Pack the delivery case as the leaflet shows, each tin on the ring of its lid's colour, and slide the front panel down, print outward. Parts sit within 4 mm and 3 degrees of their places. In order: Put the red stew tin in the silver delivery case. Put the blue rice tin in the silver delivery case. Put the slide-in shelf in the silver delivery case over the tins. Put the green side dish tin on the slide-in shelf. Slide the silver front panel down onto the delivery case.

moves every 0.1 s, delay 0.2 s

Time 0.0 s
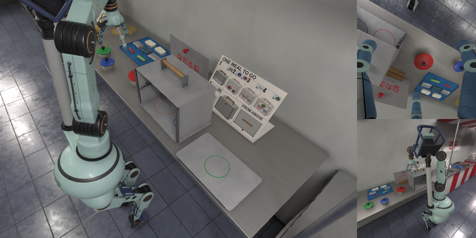C547 R427633503500600500442500581142t500418647i571541647m429541647e418587418

hold
B499501500
B497503500
B495507500
B492511500
B489514500
B486516500
B484520500
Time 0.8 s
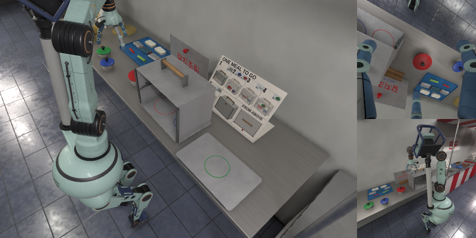C547 R423633505500600500442500581142t500418647i571541647m429541647e413587420

B482523500
B479526500
B478528500
B476530500
B474532500
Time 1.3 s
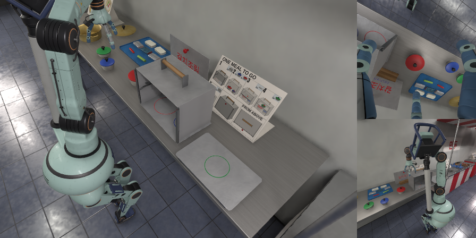C547 R408634509500600500442500581142t500418647i571541647m429541647e397587424

B472535500
B471536501
B470537501
B470538500
B469539500
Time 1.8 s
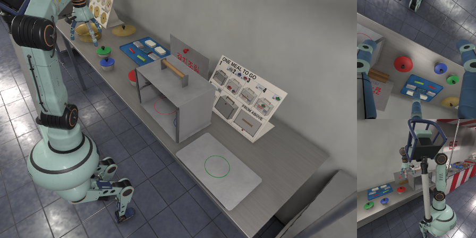C547 R385634515500600500442500581142t500418647i571541647m429541647e374587431

B468539500
B469539500
B469539500
B470538500
B470537500
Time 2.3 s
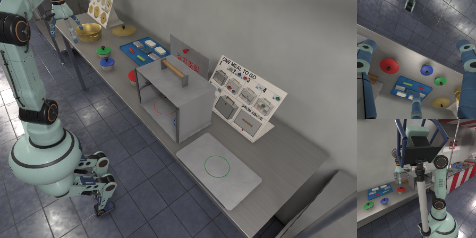C547 R358633522500600500442500581142t500418647i571541647m429541647e347587438

B471536500
B472534500
B473533500
B475531500
B477530500
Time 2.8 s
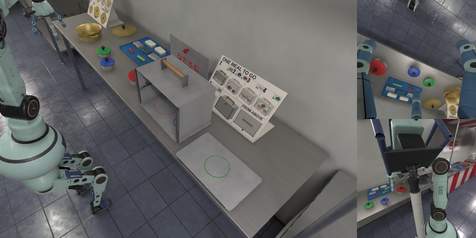C547 R334633529500600500442500581142t500418647i571541647m429541647e323587445

B479527500
B481524501
B483521501
B485518500
B488515500
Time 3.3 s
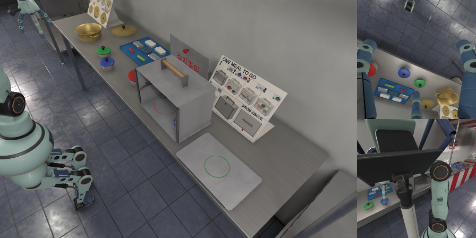C547 R314633535500600500442500581142t500418647i571541647m429541647e306587450

B491511500
B493508500
B496505500
hold
hold
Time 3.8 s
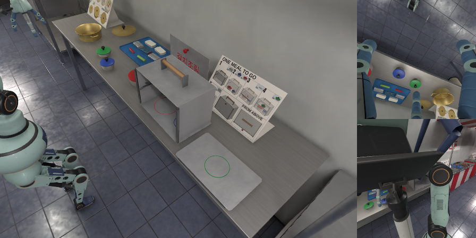C547 R307633536500600500442500581142t500418647i571541647m429541647e299587452

hold
hold
hold
hold
hold
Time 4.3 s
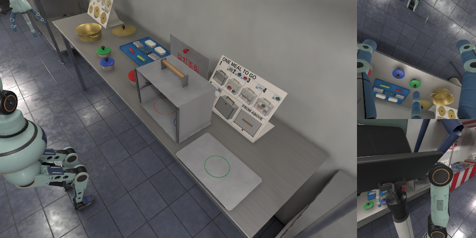C547 R307633536500600500442500581142t500418647i571541647m429541647e299587452

hold
Rt500494497i505503497m495503497
Rt500485491i514508492m486508492
Rt500478485i520512486m480512486
Rt500478483i520511484m480511484
Rt500487488
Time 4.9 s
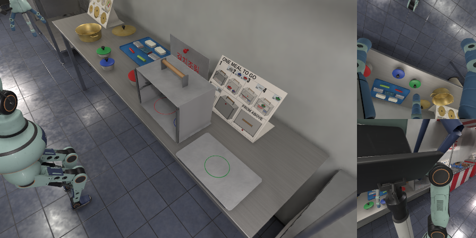C547 R307633537500600500442500581142t500404638i583548640m417548640e299587452

hold
Rt500499499
hold
R500501500t500508507i493496505m507496505
R500504502499502502500t500512510i488494509m512494509
R499507504498504503500t500511509i489494509
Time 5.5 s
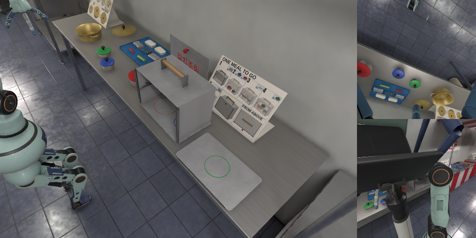C547 R307634537500600500442500581142t500393629i593553631m407553631e299587452

R498510506498505505500t500502501i500501500m500501500
R497513507497507507500t500511506i489493506m511493506
R495516507496509510500t500504503i495497503m505497503
R494518508496510512500
R493517509496510512500i498499501m502499501
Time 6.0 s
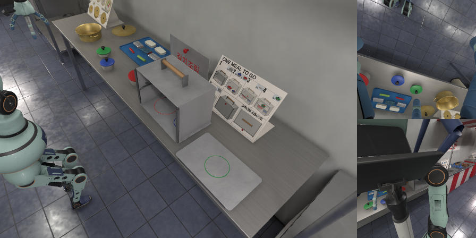C547 R305640539488599495452498588142t500408640i579545641m421546640e299588457

R493516509496510512500t500512505i482490508m517490508
R493515509496510512500t500501500i499500500m499500500
R494514508497510513500t500508503i491495504m508495504
R495514509497510513500t500495498i510506495m491505496
R495512509496510512500
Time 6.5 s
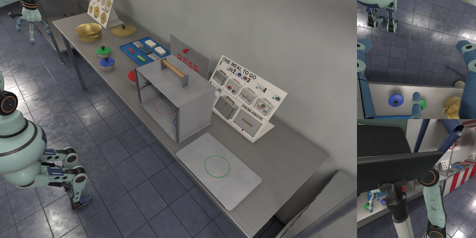C547 R301648544465593493470496595142t500412642i572542644m426542644e301590465

R495511509496511512500
R496510509496511512500t500498499m497502498
R497510509497510512500
R497509509497510512500
R498508510496511512500
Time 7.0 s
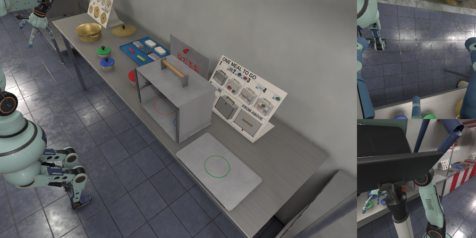C547 R298654549443582496490498599142t500408640i580546641m421546641e304592471

R500508510496511512500
R500508510497511512500
R501507510497511512500
R502505510497511512500
R503504511497511511500
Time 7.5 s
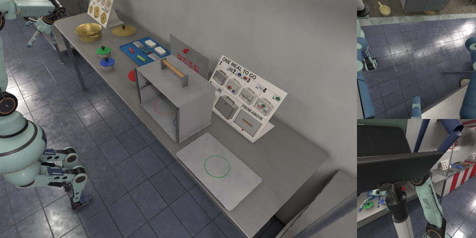C547 R297658555426567504510505599142t500408640i580546640m420546641e308594476

R504504511497512511500
R505504512497512512500
R507503512497511511500
R508503511497511511500
R509504511497512512500
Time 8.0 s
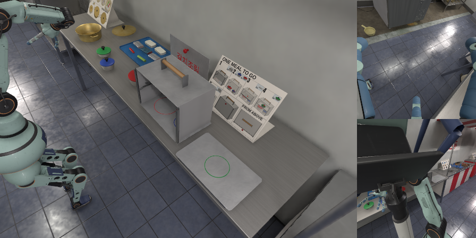C547 R299659562416551517529516595142t500408640i580546640m420546641e313597480

R510504510497512511500
R512504511497512511500
R513504511497511511500
R515504511497512511500
R516504510498512511500
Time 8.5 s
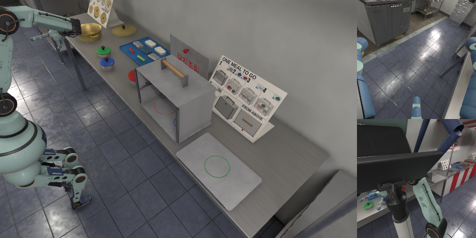C547 R305661568412534533544529585142t500408640i580546640m420546641e318600483

R517504509498512511500
R518505509497512511500
R519505510497512511500
R520505510498512511500
R522506508498512511500
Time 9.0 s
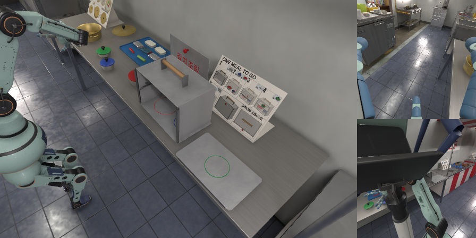C547 R315663574416518551554543572142t500408640i580546640m420546641e323603485

R523506507498512511500
R524507506498513511500
R524507504498513510500
R524507503498513510500
R525508503498513511500
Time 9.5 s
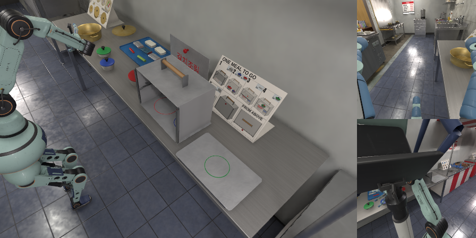C547 R328666578428504569558558557142t500408640i580546640m420546641e328607486

R526508503498512511500
R527508502498512510500
R529510500498513510500
R529511498498513510500
R529510495498513510500
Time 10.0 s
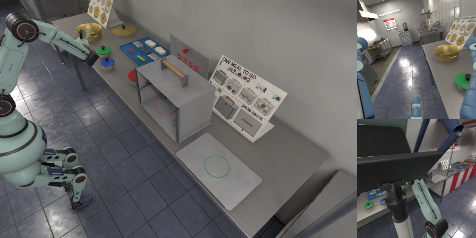C547 R343670579446495584557571541142t500408640i580546640m420546641e333610486

R529511494499513510500
R531512494499513510500
R531513494499513510500
R532514491498514511500
R532513490499514510500
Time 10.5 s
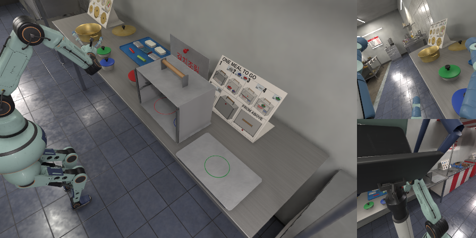C547 R361676577469489594550582526142t500408640i580546640m420546641e339614486

R532514489499514510500
R530516488499513510500
R530516486499513509500
R529517484499514509500
R530518482499514510500
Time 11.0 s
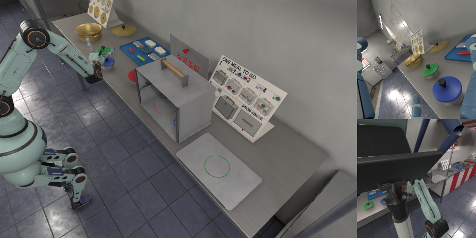C547 R378684570495487599539591514142t500408640i580546640m420546641e344617485

R530518481499514510500
R528519480499514509500
R526519477499514509500
R526519475499514509500
R526520474499514509500
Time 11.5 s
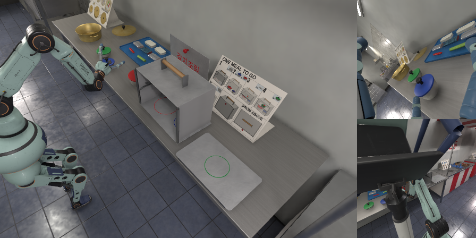C547 R395694559523491597524597504142t500408640i580546640m420546641e349621483

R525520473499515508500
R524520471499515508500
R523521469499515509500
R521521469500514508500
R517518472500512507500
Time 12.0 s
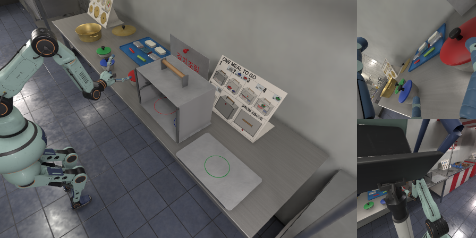C547 R409706543549498587508600498142t500408640i580546640m420546641e353624480

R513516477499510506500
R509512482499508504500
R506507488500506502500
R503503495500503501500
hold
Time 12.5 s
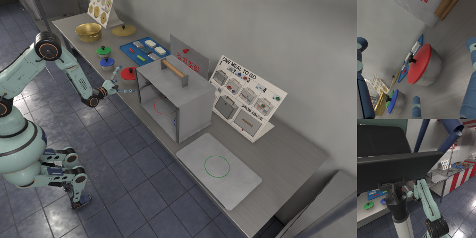C547 R416713532563503578498600498142t500408640i580546640m420546641e356627478

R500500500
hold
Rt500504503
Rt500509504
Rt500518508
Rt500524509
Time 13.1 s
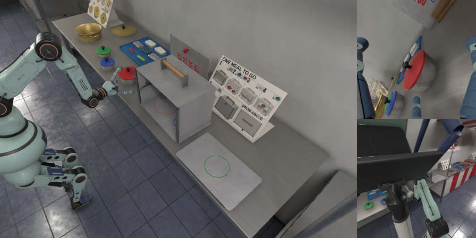C547 R416714531563503577498600497142t500412643i580546640m420546641e356627478

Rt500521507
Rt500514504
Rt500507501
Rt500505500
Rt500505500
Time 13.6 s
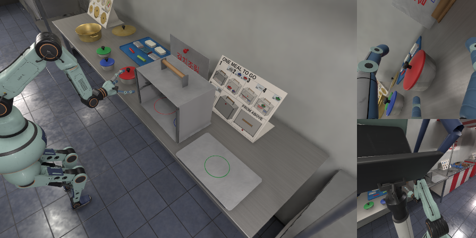C547 R416714531563503577498600497142t500439652i580546640m420546641e356627478

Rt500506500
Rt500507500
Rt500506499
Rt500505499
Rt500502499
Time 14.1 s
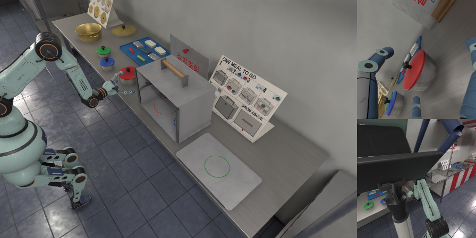C547 R416714531563503577498600497141t500448652i580546640m420546641e356627478

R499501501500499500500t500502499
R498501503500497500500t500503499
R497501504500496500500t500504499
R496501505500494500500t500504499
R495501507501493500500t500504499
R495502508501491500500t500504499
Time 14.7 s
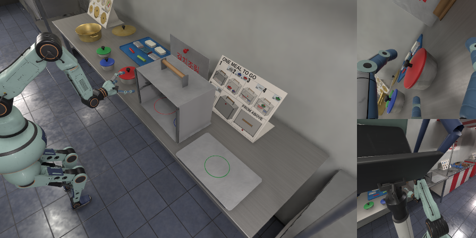C547 R415714533560503580498600497137t500454650i580546640m420546641e357628477

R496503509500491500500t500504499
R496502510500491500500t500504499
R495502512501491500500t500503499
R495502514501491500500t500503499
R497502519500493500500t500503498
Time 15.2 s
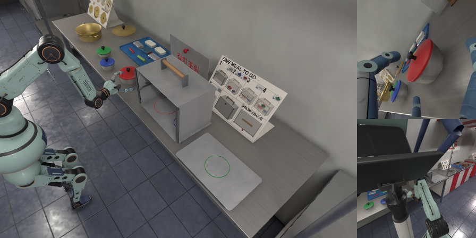C547 R412715538546502589499600498133t500460648i580546640m420546641e359631477

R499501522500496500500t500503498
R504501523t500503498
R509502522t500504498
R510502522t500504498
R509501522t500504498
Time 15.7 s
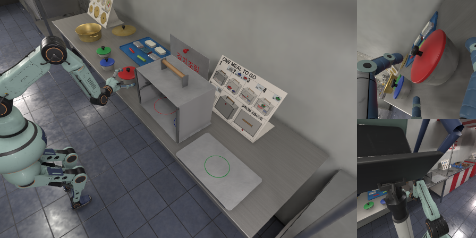C547 R412716549538502592499600499130t500465646i580546640m420546641e359634482

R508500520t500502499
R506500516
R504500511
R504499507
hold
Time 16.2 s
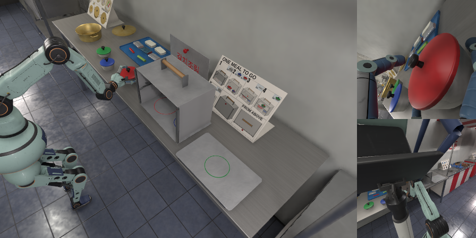C547 R416716559538502592499600499127t500469644i580546640m420546641e359637486

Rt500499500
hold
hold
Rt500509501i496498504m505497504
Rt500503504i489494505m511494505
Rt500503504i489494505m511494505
